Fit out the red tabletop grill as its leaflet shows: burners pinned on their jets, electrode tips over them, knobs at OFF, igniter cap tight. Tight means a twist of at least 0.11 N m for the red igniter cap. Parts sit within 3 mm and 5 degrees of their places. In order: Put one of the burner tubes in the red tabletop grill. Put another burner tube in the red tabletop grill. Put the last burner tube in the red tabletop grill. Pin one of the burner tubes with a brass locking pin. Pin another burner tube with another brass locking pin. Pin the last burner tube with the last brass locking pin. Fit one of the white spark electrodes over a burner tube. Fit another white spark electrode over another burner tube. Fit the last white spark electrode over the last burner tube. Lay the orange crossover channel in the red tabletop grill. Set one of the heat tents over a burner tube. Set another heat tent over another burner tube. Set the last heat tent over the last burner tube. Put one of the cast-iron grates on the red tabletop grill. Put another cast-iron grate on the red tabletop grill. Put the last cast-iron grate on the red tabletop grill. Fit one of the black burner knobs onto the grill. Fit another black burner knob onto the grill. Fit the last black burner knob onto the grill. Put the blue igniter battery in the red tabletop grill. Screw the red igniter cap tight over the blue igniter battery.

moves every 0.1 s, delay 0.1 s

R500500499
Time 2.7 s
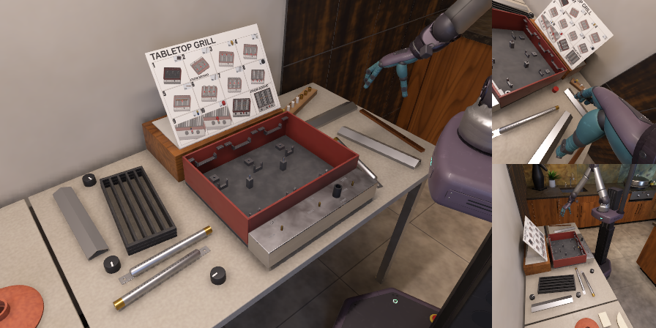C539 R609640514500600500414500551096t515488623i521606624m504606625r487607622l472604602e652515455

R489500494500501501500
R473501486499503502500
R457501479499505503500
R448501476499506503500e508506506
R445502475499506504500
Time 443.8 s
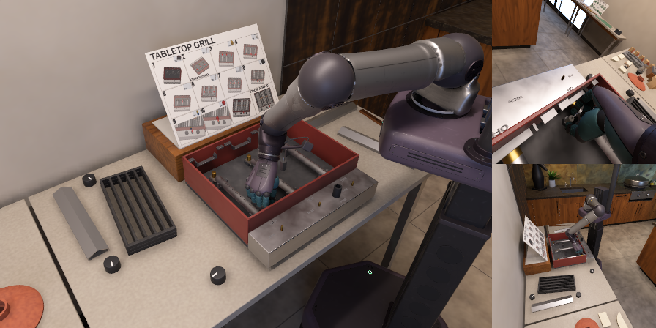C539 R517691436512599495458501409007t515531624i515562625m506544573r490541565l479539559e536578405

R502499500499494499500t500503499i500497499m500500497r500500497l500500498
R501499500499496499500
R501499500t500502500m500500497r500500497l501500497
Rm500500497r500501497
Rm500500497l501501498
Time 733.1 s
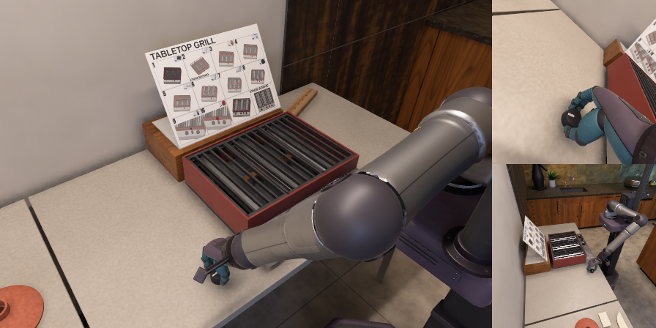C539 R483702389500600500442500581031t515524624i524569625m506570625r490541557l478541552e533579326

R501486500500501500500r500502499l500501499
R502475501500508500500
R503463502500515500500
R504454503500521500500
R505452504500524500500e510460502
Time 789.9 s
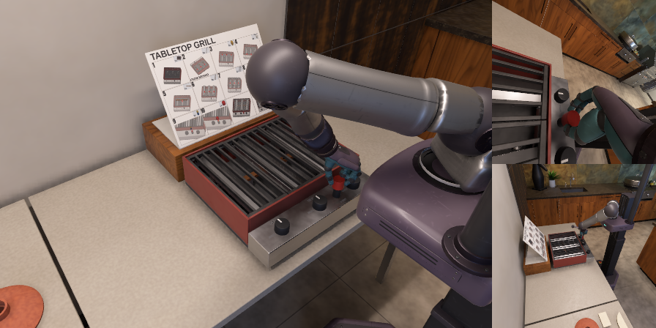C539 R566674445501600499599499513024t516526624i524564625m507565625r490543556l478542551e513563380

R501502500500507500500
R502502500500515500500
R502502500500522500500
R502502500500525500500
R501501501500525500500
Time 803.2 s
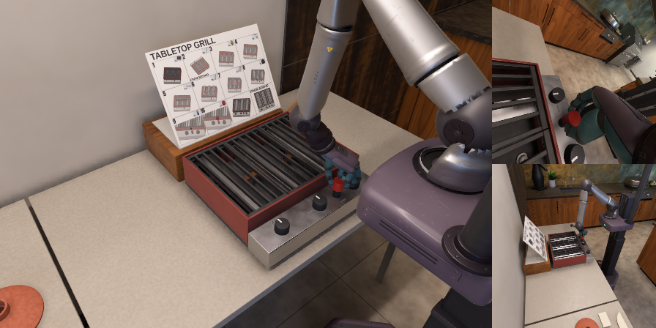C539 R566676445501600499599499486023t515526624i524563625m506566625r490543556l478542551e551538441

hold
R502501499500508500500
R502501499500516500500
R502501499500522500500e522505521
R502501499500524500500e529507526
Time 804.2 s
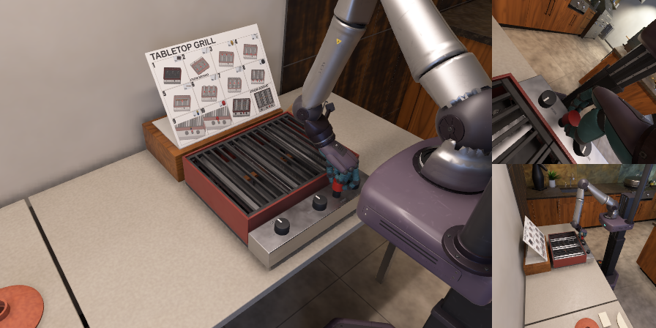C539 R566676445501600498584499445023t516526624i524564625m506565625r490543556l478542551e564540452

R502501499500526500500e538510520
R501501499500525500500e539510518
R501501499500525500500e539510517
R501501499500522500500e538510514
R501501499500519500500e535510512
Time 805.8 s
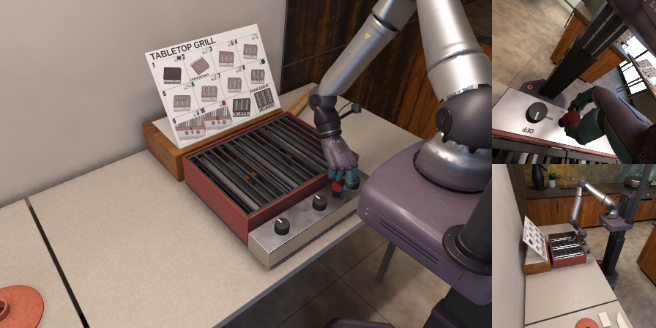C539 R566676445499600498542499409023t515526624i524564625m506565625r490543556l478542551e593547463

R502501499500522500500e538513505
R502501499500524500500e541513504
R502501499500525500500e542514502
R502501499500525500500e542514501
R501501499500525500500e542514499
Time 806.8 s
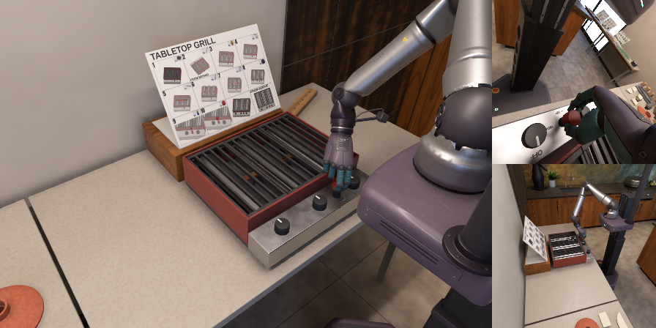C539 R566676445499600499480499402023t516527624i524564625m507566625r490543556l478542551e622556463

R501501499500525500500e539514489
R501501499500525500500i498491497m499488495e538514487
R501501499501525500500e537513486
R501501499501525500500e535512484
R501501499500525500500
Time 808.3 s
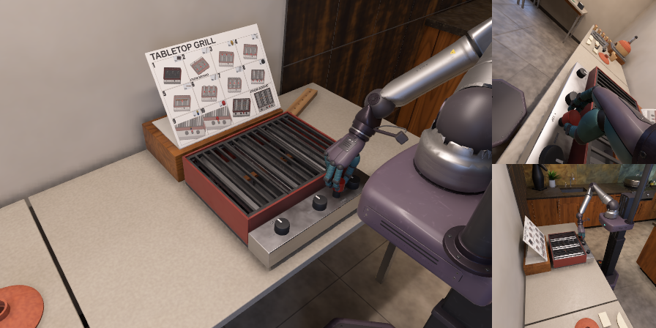C539 R566676445498600500419499441023t517527624i524564625m506566625r490543556l478542551e649564451

hold
R500501500500508500500
R500501500500516500500
R500501500500522500500
R500500500500524500500e507492492
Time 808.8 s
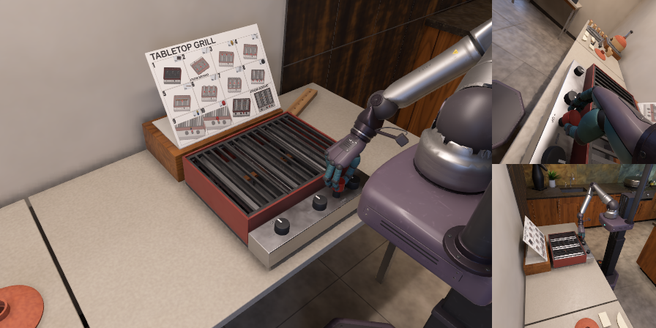C539 R566676445498600500414498450023t516527623i524564625m506566625r490543556l478542551e650563450

R500500500500525500500e506492492
R500500500500525500500e502490494
R500501500501525500500e496487498
R500501500501525500500
R500501500500525500500
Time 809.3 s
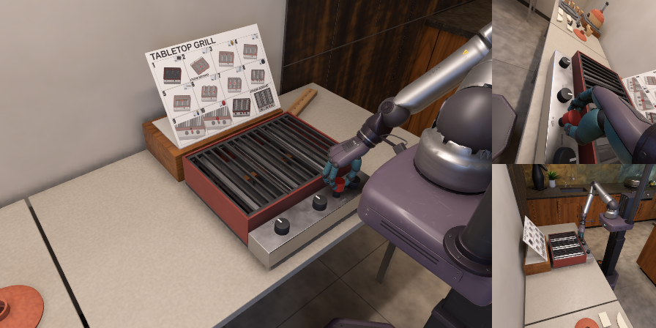C539 R566676445498600501401499485023t516527623i524564625m506566625r490543556l478542551e651558448

R500501500500525500500
R500500501500525500500e475482510
R500501501500525499500
R500501501500522499500
R500501500501519500500e472489512
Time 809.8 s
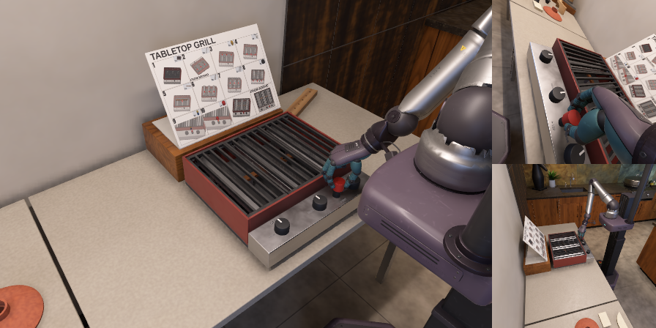C539 R565676445499600501401499516023t516527623i524564625m506566625r490543556l478542551e644552450

R501501500501515500500e478493509
R501501500501511500500t499520494e481494508
R501500500500507500500e485495506
R501500500500504499500
hold
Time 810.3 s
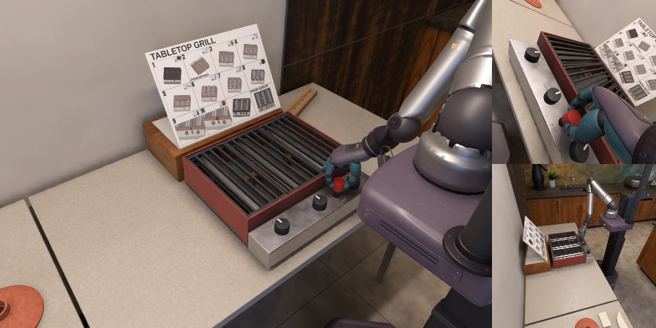C539 R565676445499600502406498534023t516527623i524564625m506566625r490543556l478542551e634548454

hold
hold
R501500500500500500500
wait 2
Rt499516496i499493499m500491497
Rt500505499i500498500m500497499
Rt500499500i500501500m500501500
R501501500t500497500i500503500m500503500
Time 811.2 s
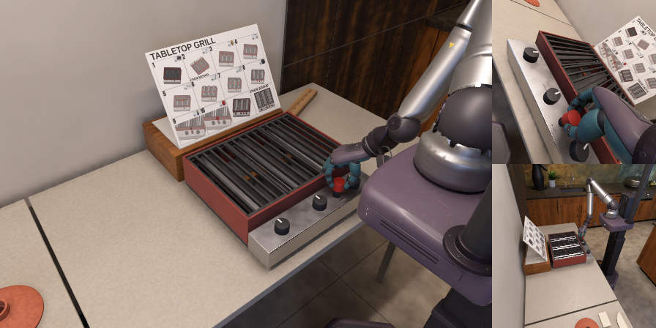C539 R565676445499600502406499535024t516527624i525564626m506566625r490543556l478542551e633548455

Rt500495500i500505500m500505500
hold
R500500499t500498500
Ri499503500r500499502l500499501
Rt499500500r500498504l501497503
Rr500498507l501498505
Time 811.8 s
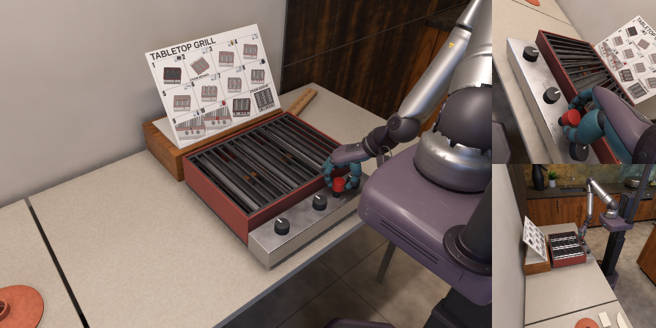C539 R566676445499600502406499535034t516522624i524571626m506572625r490543557l478541552e633548455

Rl500499503
Rl500500502
Rr500500502l500500502
Rr500500502
hold
Rr500500502l500500502
Rr500499501
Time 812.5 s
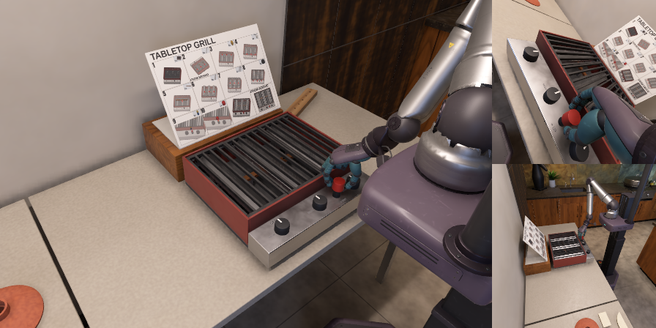C539 R566676445499600502406499535035t515522624i524572626m506572625r490541565l478539558e633548455

hold
Rl501500501
R499500499
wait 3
R500492499t500498501i500502500m500503500
R501486498
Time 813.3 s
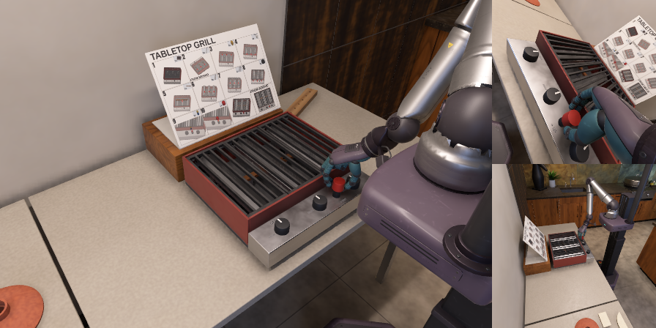C539 R565676445499600502406499535035t515522624i524572626m506572625r490540566l479539559e633548455

R501480498m500502500
R501479498500497500500t500499500
R499484498500481500500
R499492498500463500500
R500498500501448499500e575552475
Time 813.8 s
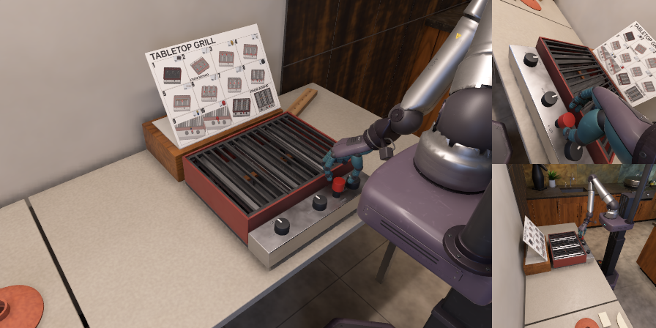C539 R565669444499600501403499525040t515519625i524574626m506574625r490540566l479539559e639543448

R503500502501442499500e574573479
R504499504502440499500e551574491
R502498503501439499500e521562507
R500498501500439499500
R499499500500439499500
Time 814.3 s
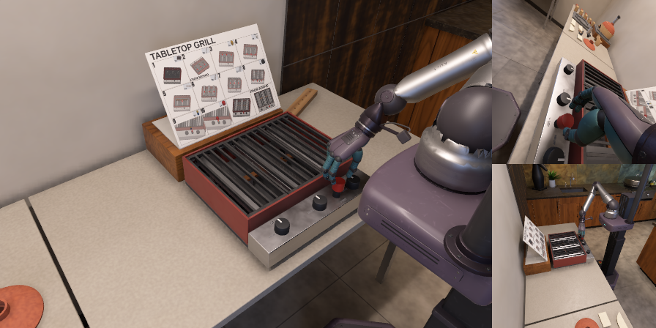C539 R565669445500600502410501456040t515519625i524574626m506574625r490540566l479539559e657564444

R499499499500439499500
R499499499500438499500
R499499499500438499500
R499499499500438499500e446506533
R499499498500439498500e445503530
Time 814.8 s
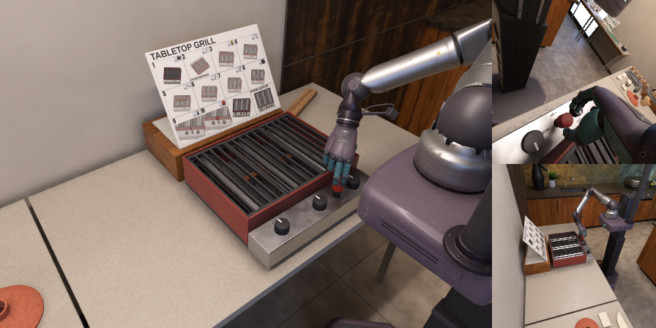C539 R566669445499600503482502402040t515519625i524574626m506574625r490540566l479539559e641573459

R499500498500439498500e444501526
R499500498500438498500e444498522
R499500499500438498500e445496518
R499499498500438498500e448493514
R500499498501439498500e451491511
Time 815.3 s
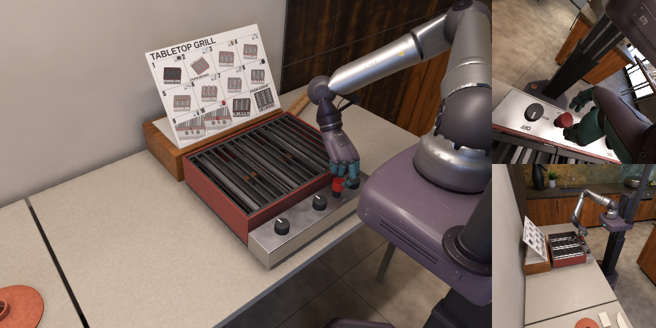C539 R565669445498600502556502417040t515519625i524574626m506574625r490540566l479539559e624573467

R500500498501439499500e454490507
R500500499501439499500e459488504
R500500499501439499500e462488502
R500499499501439498500e467487500
R500499499501440498500e471485498
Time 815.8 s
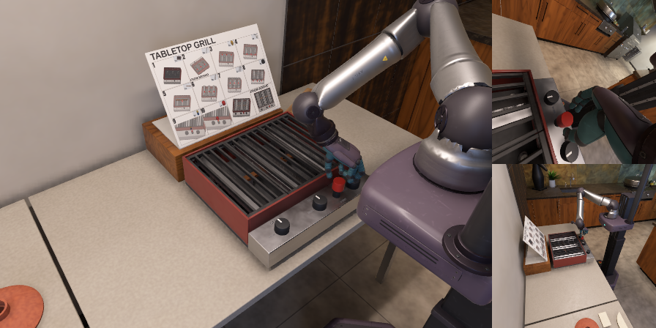C539 R565669445498600501599502488040t515519625i524574626m506574625r490540566l479539559e606569470

R500500499501440499500e476484497
R500499499501440499500e481481496
R501499499501439499500e486480495
R501500499501439499500e492479494
R501500499501439499500e498477492
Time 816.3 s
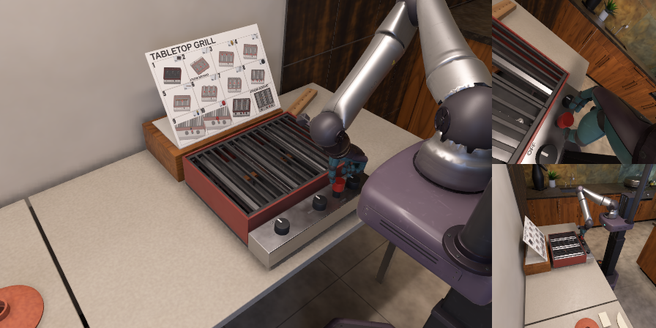C539 R565669445499600501569500573040t515519625i524574626m506574625r490540566l479539559e596560469

R500499498501440499500e504474491
R500499498501440499500e512472489
R500499498501440499500e520469487
R500499499501439500500e528466484
R501499499501439500500e534464480
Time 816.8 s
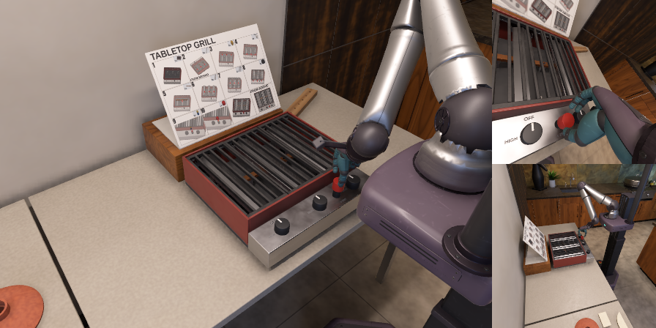C539 R565669445500600502491498600040t515519625i524574626m506574625r490540566l479539559e601549464

R501499498500439500500e538464477
R502499498500439499500e541467475
R502499498501440499500e544472474
R503499499501442499500e548481475
R504500499500445499500
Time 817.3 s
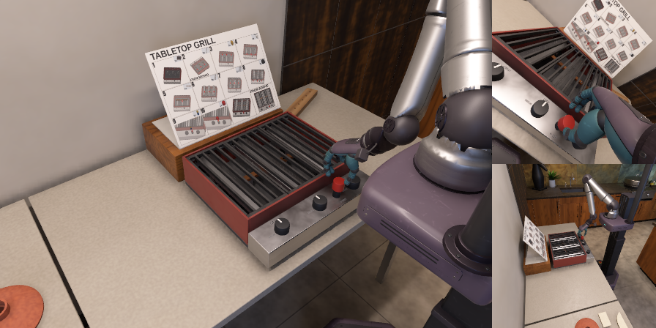C539 R564669445499600502425498566040t515519625i524574626m506574625r490540566l479539559e612538457

R505500501500453499500
R505500501500464499500
R504501502501473499500
R502501504501478499500e599567472
R502500505502480499500
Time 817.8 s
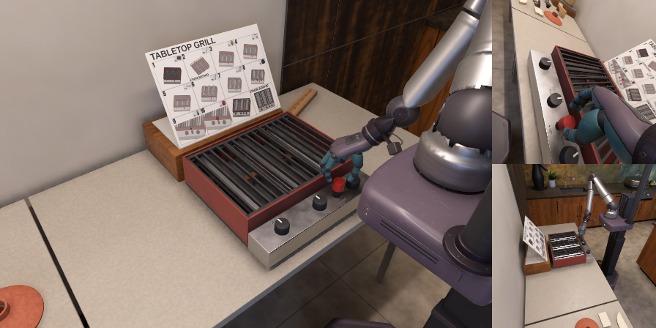C539 R565669443499600501400499508040t515519625i524574626m506574625r490540566l479539559e636540449

R501498505501481500500
R501497502501485501500
hold
R499499499500496500500
hold
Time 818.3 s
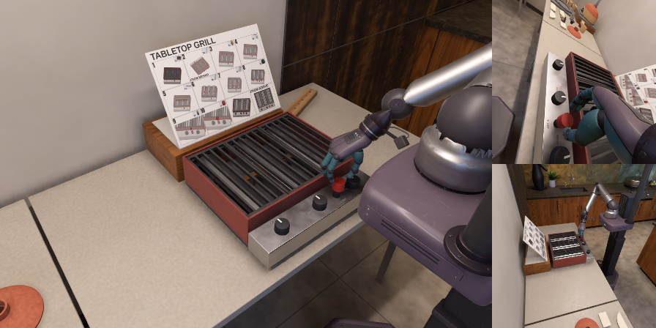C539 R565669445499600502401499484040t515519625i524574626m506574625r490540566l479539559e662565439

hold
hold
R500503499499500500500
R500507499
R500510499
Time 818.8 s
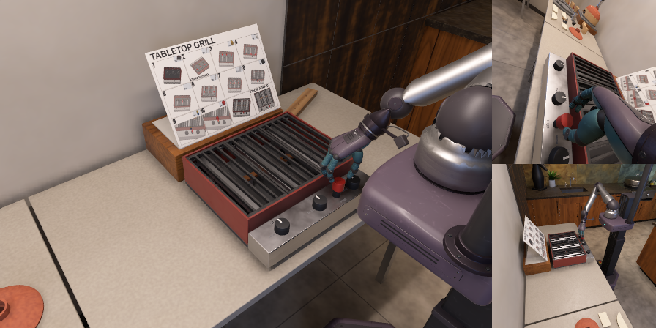C539 R565669445499600502401500483040t515519625i524574626m506574625r490540566l479539559e662566439

R500511499499500499500
R500511499499500499500
R500510499498499499500e499511504
R500509499e501512503
R500506499e501510502
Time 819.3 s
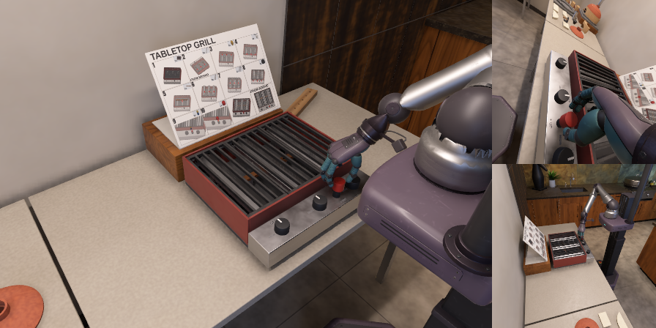C539 R565673445500600500401500483040t515519625i524574626m506574625r490540566l479539559e661568441

R500504499e500505502
Re499502501
hold
hold
hold
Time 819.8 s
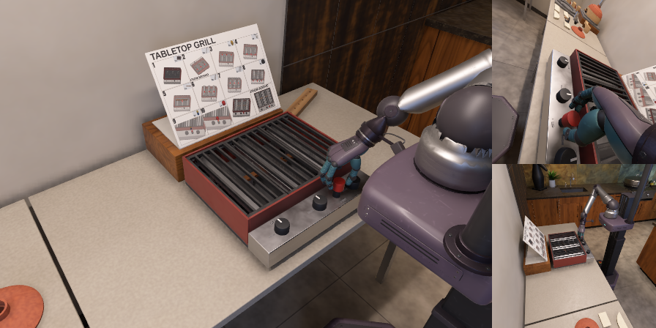C539 R565675445500600499402500482040t515519625i524574626m506574625r490540566l479539559e661570442

hold
R500500499t500506500i500494500m500495500
hold
Ri500493500m500495500
Rt500505500i500493500m500495500
Rt500499500i500493500m500495500
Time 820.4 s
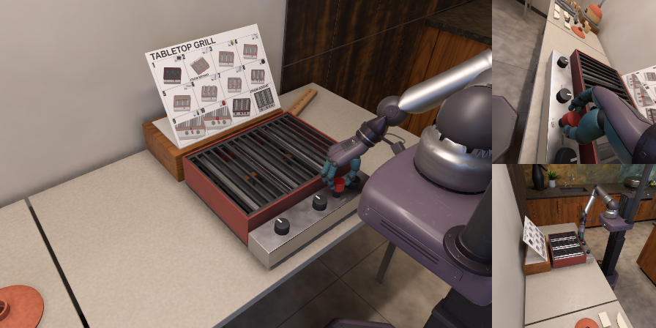C539 R565675445500600499402500482029t515524625i524566626m506569625r490540566l479539559e661570442

Rt500499500i500496500m500495500
Rt500507499i499496499m500498499
Rt501517496i499494498m500495498r500501498l500500498
Rt502525493i498490496m500492496r500500497
Rt503525492i498489496m500490496l501500497
Rt503525493i498487496m499488496r500500497
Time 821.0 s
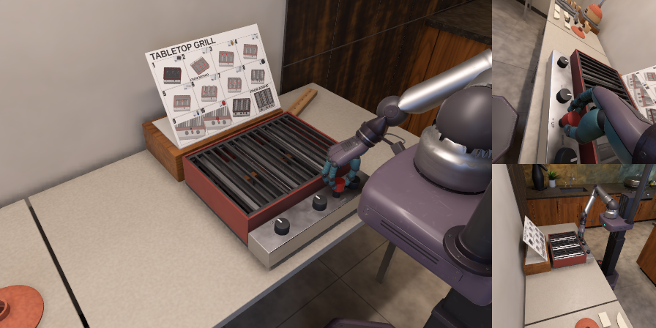C539 R565675445500600499402500482025t515526624i524564626m506567625r490540564l479539558e661570442

Rr500500497l501500497
hold
Rt502524492i498488496r500500497l500500498
Rl500500498
hold
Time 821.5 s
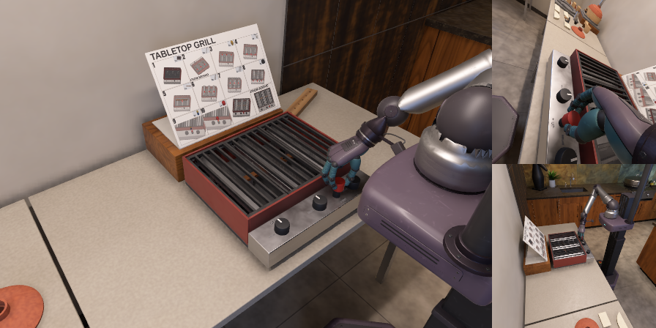C539 R565675445500600499402500482024t516526625i524563626m505566625r490540560l479539554e661570442

Rt501524492r500501497l500501498
hold
hold
R499500500500504500500
R499500500500508500500r500501499l500501499
R500500500500511500500
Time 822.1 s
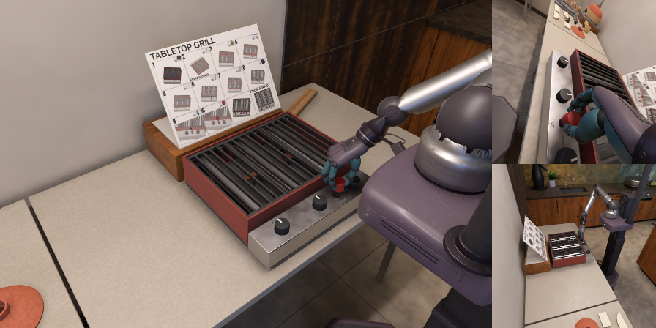C539 R565675445500600499401500483023t516526625i524563626m505566625r490541557l479540552e661570442

R499500499500512500500
R499502497499512499500
R499501498499512500500r499502499l500501500
R499499499499512500500
R500499500500513500500
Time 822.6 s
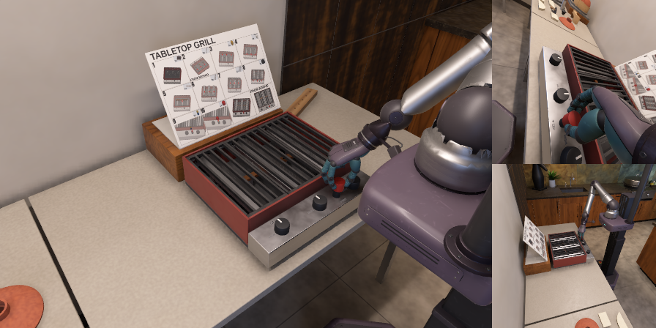C539 R565675444500600498400500499023t514526624i524562625m505566625r490542556l478541551e648556449

R500499501501514500500
R500500501501515500500
R500500501501517500500
R500500501501518500500
R500500501501519499500
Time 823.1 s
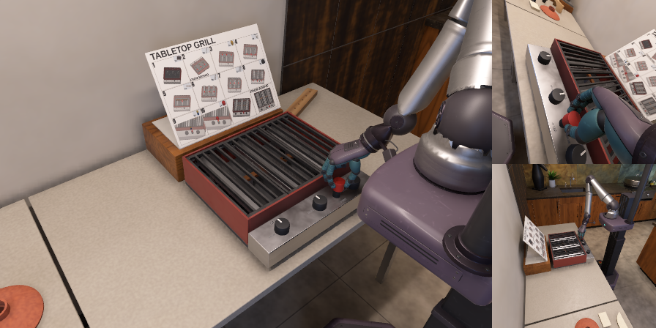C539 R565675444499600498402500518023t515526624i524561625m505566625r489543556l478542551e626543455

R500500501501520499500
R500500501500521499500
R500500501500522500500
R500500500500522500500
R500500500501522500500
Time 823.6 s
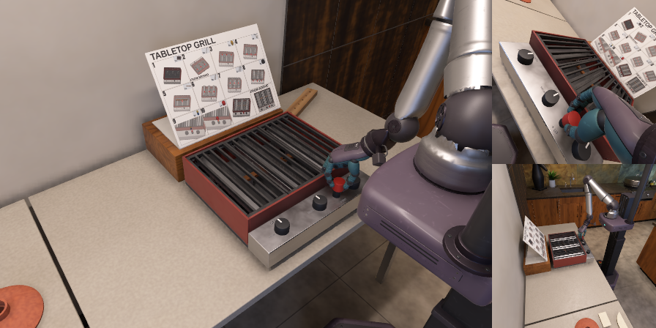C539 R565675445499600498411500545023t515526624i524561625m505566625r489543556l478542551e616542458

R501500500501522499500
R501500500500522499500
R501500501500520499500
R501500501500517500500
R501500500500513500500
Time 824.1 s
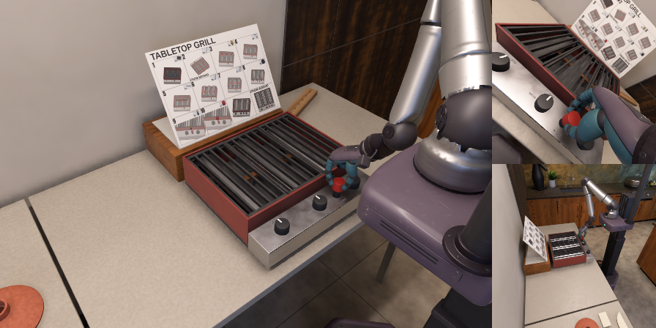C539 R565675445499600499430500571023t515526624i524561625m505566625r489543556l478542551e609546461

R502500500500509500500
R501500500500506499500
hold
R501500500500502500500t500524493i498490497m501489495
hold
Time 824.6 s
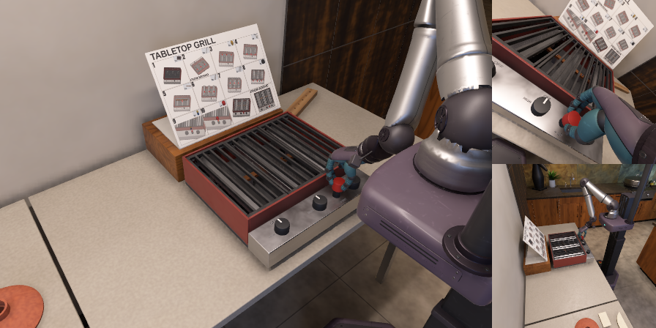C539 R565675445500600499438500578023t516526624i524562625m505566625r489543556l478542551e607547462

hold
hold
R501500500500508500500
R502500500500515500500
R502500501500521500500e492513507
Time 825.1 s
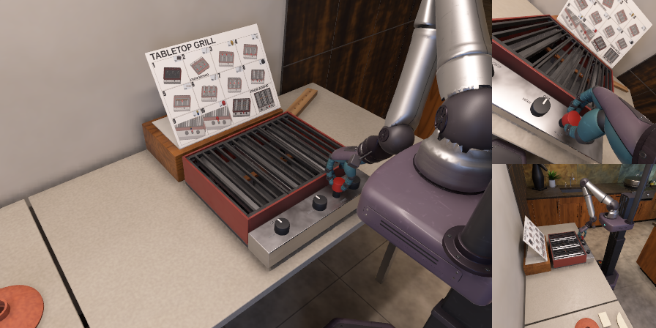C539 R565675445499600499442500581023t515526625i524562625m507566625r489543556l478542551e606548463

R502500501500524500500e491515508
R502500501500525499500e490516508
R502500500500525499500
R502500500500525499500
R502500500500525500500
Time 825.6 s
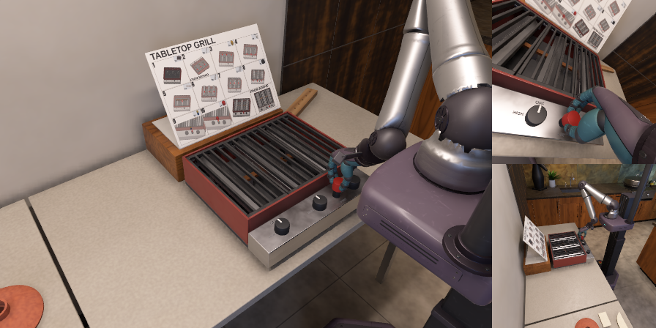C539 R565675445499600499471501596023t516526625i524562625m507566625r489543556l478542551e602554466

R503500500500525500500
R503499499500525500500
R503499499500526499500e493515505
R503500499500526499500e495516505
R503500500500526499500e497515504
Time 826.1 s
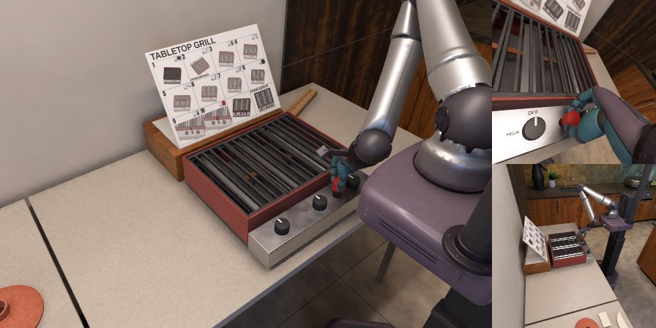C539 R565675445499600500502500600023t516527625i524562625m507566625r489543556l478542551e599559468

R502500499500525500500e497514504
R502500499500525500500e498513504
R502500499500525500500e499513504
R502500499500525500500e500513504
R503500499500525500500e501513503
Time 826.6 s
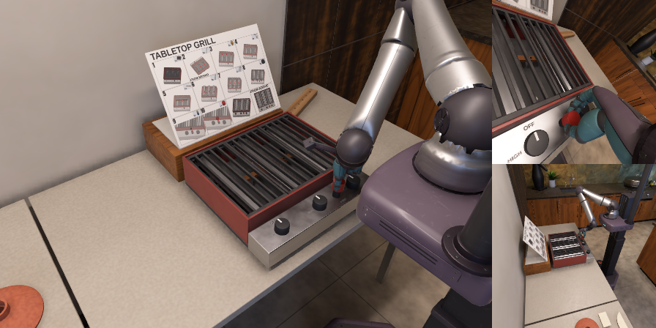C539 R565675445499600500536500593023t516527625i524562625m507566625r489543556l478542551e597564470

R503500499500525500500e502512503
R503500499499525500500e503511502
R502500498499523500500e504510502
R502500498499519500500e504509502
R502500498499515500500
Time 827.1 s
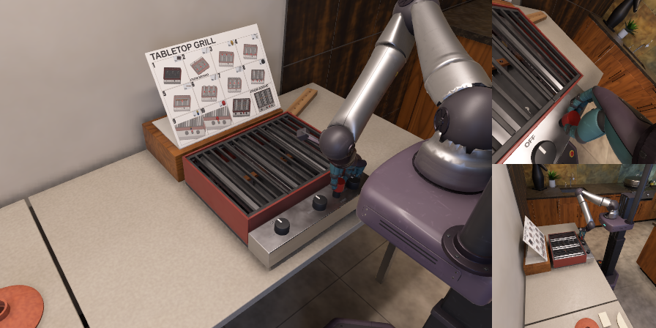C539 R565675446499600501565500576023t516527625i524562625m507566625r489543556l478542551e598569471

R502500498500511500500
R502500498500507500500
R502500498500504500500
R502500498499502500500
hold
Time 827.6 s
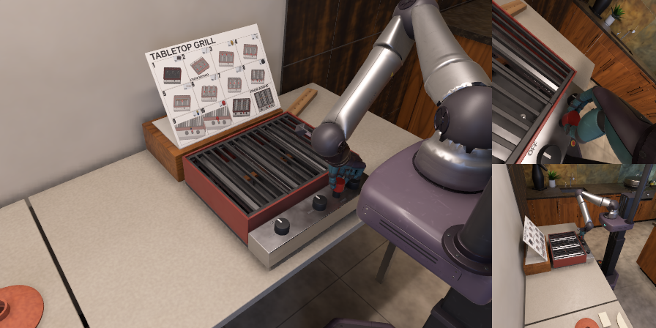C539 R565675446499600501576500565023t516527625i524562626m507566625r489543556l478542551e598571471

hold
hold
R503500498500508500500
R503500498500516500500
R503500498500522500500
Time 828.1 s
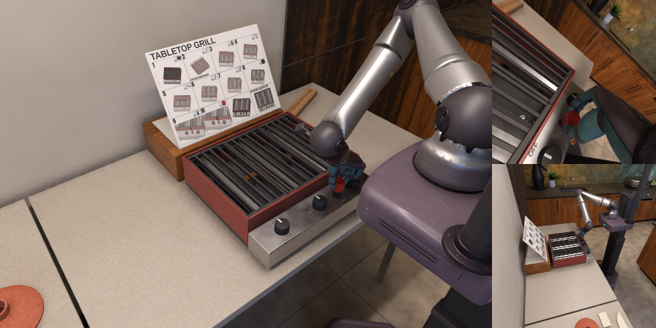C539 R565675446499600501579500562023t516527625i524562625m507566625r489543556l478542551e599571471

R503500498499524500500e510511501
R503500498499525500500e512512501
R503500498499525500500
R503500498499526500500
R502500498499526500500
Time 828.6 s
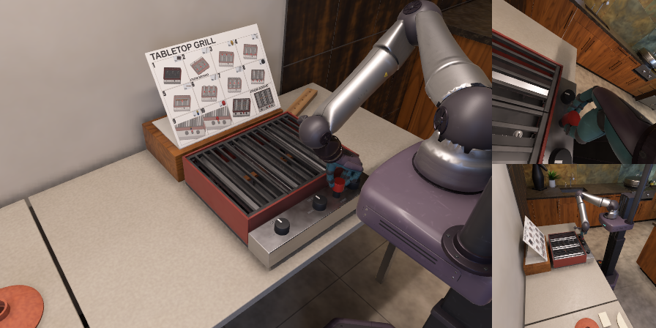C539 R566675446500600501596500529023t516526625i524562625m507566625r489543556l478542551e602576471

R502500498500526500500
R502501497500525500500e511510500
R502500497500522500500e512510500
R502500498499519500500
R502500498499515501500
